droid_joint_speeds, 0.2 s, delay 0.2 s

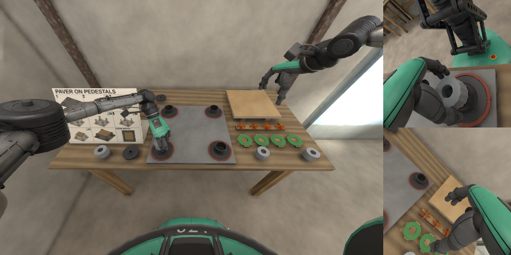R joints -24 120 26 111 94 -43 31, 512 -291 324, 0 0 -100, 98 18 0, 84, tips 15 -3 125, 24 96 126, 6 97 125, -10 40 66, -21 40 59. L joints 80 27 -103 58 123 -87 -124, 470 154 71, 0 0 -100, 84 54 0, 76, tips 14 -1 125, 23 -92 126, 7 -93 125, -10 -40 66, -21 -39 60. Torso joints 315. Base. Head 0 45. Camera 106 0 591, 66 0 -75, 0 -100 0

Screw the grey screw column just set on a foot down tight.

[0.02, -0.01, 0.00, 0.00, 0.01, -0.02, -0.02, 0.12, 0.000, 0.000, 0.000, 0.000, 0.000, 0.000, 0.000, 0.000, 0.000, 0.000, 0.000, 0.000, 0.000, 0.000, 0.000, -0.02, 0.43, 0.07, 0.49, 0.13, 0.65, 0.86, 0.21, 0.000, 0.000, 0.000, 0.000, 0.000, 0.000, 0.000, 0.000, 0.000, 0.000, 0.000, 0.000, 0.000, 0.000, 0.000, -0.006, 0.000, 0.000, 0.00, 0.00, 0.00]
